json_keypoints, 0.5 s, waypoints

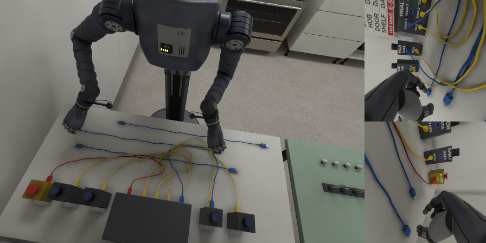R 386 -435 68, 7 -63 -77, 99 12 0, 15, tips 15 26 124, 15 68 126, 6 44 74, -10 40 66, -21 39 59. L 372 280 66, 9 63 -77, -99 14 0, 14, tips 15 -26 124, 15 -68 126, 7 -43 74, -10 -40 66, -21 -39 60. Base. Camera 698 86 850, -49 -1 -87, -14 99 7
{"right": {"points": [377.0, -359.6, 160.8, 368.3, -437.6, 68.3, 403.1, -433.4, 68.2], "thumb": [15.0, 25.9, 124.2], "index": [15.0, 68.2, 125.7], "middle": [6.2, 43.8, 74.2], "ring": [-9.9, 40.1, 65.7], "little": [-21.4, 39.4, 59.3]}, "left": {"points": [360.7, 204.2, 158.4, 354.6, 282.5, 66.1, 388.6, 277.8, 66.2], "thumb": [15.3, -26.1, 124.0], "index": [15.2, -67.6, 125.6], "middle": [6.5, -43.3, 74.2], "ring": [-9.9, -40.1, 66.1], "little": [-21.3, -38.7, 60.0]}, "base": [0.0, 0.0, 0.000]}

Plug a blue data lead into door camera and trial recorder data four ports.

{"right": {"points": [371.3, -399.0, 127.2, 353.9, -476.1, 35.3, 388.2, -476.1, 35.2], "thumb": [14.8, 25.2, 124.3], "index": [14.8, 67.6, 125.7], "middle": [6.0, 43.9, 74.4], "ring": [-9.9, 40.2, 65.9], "little": [-20.8, 39.6, 58.5]}, "left": {"points": [354.9, 204.4, 128.5, 342.1, 282.4, 36.7, 376.3, 280.7, 36.8], "thumb": [15.1, -26.2, 124.0], "index": [14.8, -67.8, 125.2], "middle": [6.4, -43.5, 74.1], "ring": [-9.9, -40.3, 66.1], "little": [-21.1, -38.6, 60.0]}, "base": [0.1, 0.0, 0.000]}
